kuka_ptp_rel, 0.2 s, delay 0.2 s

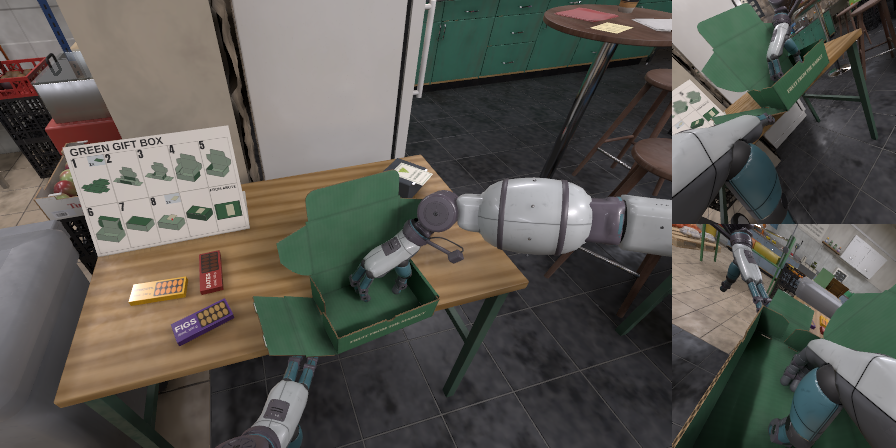R joints 84 35 -87 83 99 -47 -49, 708 -35 803, 0 1 -100, 9 100 1, 56, tips 21 20 153, 29 96 155, 6 96 154. L joints 74 69 -103 125 1 -40 76, 493 227 760, 10 -3 -99, -91 41 -11, 119, tips 24 37 141, 39 -176 121, 7 -191 124. Torso joints 508. Base. Camera 243 205 1505, 71 -20 -68, -28 -96 -1

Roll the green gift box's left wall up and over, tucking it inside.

R: GRIP(52.7)
L: PTP_REL {A1 9.98, A2 -0.35, A3 -8.02, A4 -3.10, A5 14.81, A6 6.86, A7 -16.15}
L: SET_index({index_x -1.4, index_y -1.5, index_z -1.3})
L: SET_middle({middle_x 0.3, middle_y 1.5, middle_z 2.0})
